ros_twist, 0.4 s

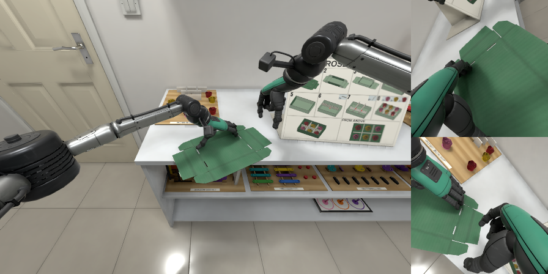R 584 -192 924, -19 -5 -98, 96 22 -20, 44, tips 15 6 125, 16 86 126, 6 44 74, -10 40 65, -21 39 59. L 625 -45 777, 5 1 -100, -43 90 -1, 96, tips 15 36 106, 21 -130 107, 4 -131 108, -13 -131 104, -31 -125 83. Base. Head 0 27. Camera 202 0 1191, 74 0 -67, 0 -100 0

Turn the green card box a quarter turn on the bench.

right_twist: {linear: {x: 0.076, y: 0.020, z: -0.099}, angular: {x: 0.00, y: 0.09, z: 0.08}}
right_gripper: {position: 0.043}
right_thumb: {thumb_x: 0.000, thumb_y: 0.011, thumb_z: -0.008}
right_index: {index_x: 0.000, index_y: -0.005, index_z: -0.007}
right_middle: {middle_x: 0.000, middle_y: -0.003, middle_z: 0.000}
right_ring: {ring_x: 0.000, ring_y: 0.000, ring_z: 0.002}
right_little: {little_x: 0.000, little_y: 0.000, little_z: 0.001}
left_twist: {linear: {x: -0.019, y: 0.055, z: -0.001}, angular: {x: -0.01, y: 0.00, z: -0.61}}
left_gripper: {position: 0.096}
left_thumb: {thumb_x: 0.000, thumb_y: 0.000, thumb_z: 0.000}
left_index: {index_x: 0.000, index_y: 0.000, index_z: 0.000}
left_middle: {middle_x: 0.003, middle_y: 0.003, middle_z: -0.001}
left_ring: {ring_x: 0.000, ring_y: 0.000, ring_z: 0.000}
left_little: {little_x: 0.000, little_y: 0.000, little_z: 0.000}
cmd_vel: {linear: {x: 0.000, y: 0.000}, angular: {z: 0.000}}
head: {pan: 0.00, tilt: 0.00}
